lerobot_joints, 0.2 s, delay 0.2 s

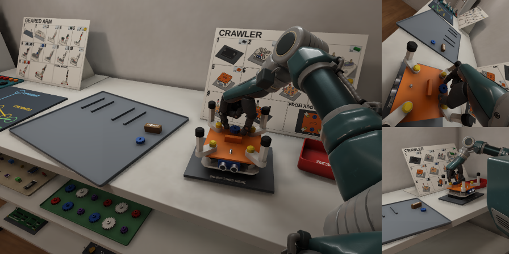R joints 86 24 -69 71 107 -82 -48, 592 18 80, 0 0 -100, -8 100 0, 18, tips 15 24 124, 15 70 126, 6 43 73, -10 40 65, -22 40 58. Torso joints 553. Camera 171 -230 377, 62 59 -53, 68 -73 -1
{"j1.pos": 85.7, "j2.pos": 23.7, "j3.pos": -68.7, "j4.pos": 70.6, "j5.pos": 107.0, "j6.pos": -82.1, "j7.pos": -48.0, "grip.pos": 18, "thumb_x.pos": 14.7, "thumb_y.pos": 24.2, "thumb_z.pos": 124.0, "index_x.pos": 14.8, "index_y.pos": 70.3, "index_z.pos": 125.6, "middle_x.pos": 5.9, "middle_y.pos": 43.1, "middle_z.pos": 73.3, "ring_x.pos": -9.7, "ring_y.pos": 40.4, "ring_z.pos": 64.9, "little_x.pos": -21.8, "little_y.pos": 39.7, "little_z.pos": 57.9, "t1.pos": 553.5}

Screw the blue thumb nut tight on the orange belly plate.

{"j1.pos": 85.8, "j2.pos": 23.6, "j3.pos": -68.8, "j4.pos": 70.6, "j5.pos": 106.7, "j6.pos": -82.0, "j7.pos": -47.4, "grip.pos": 11, "thumb_x.pos": 14.7, "thumb_y.pos": 28.1, "thumb_z.pos": 125.0, "index_x.pos": 14.8, "index_y.pos": 64.3, "index_z.pos": 125.6, "middle_x.pos": 6.1, "middle_y.pos": 43.2, "middle_z.pos": 74.6, "ring_x.pos": -9.8, "ring_y.pos": 40.3, "ring_z.pos": 65.8, "little_x.pos": -20.7, "little_y.pos": 38.7, "little_z.pos": 60.0, "t1.pos": 553.5}
